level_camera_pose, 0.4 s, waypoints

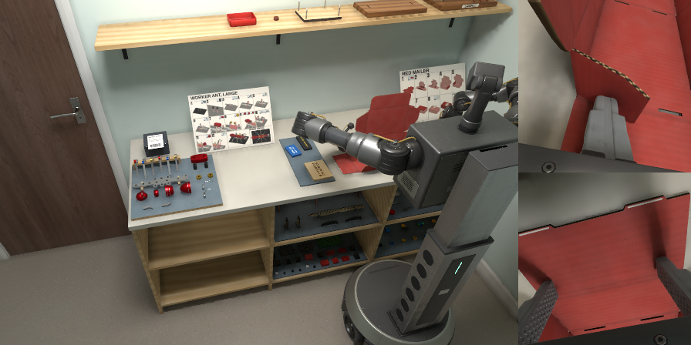R 886 1220 1575, -32 94 -8, 23 0 -97, 100. L 508 1191 1525, 79 58 21, 26 0 -97, 0. Base. Camera 2037, 0 66 75, 100 0 0
R722805644468594492523500403100 L627798631579558521526500403000 B500500500

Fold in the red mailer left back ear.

R722808644468594493523500403100 L634797632574557536544500410000
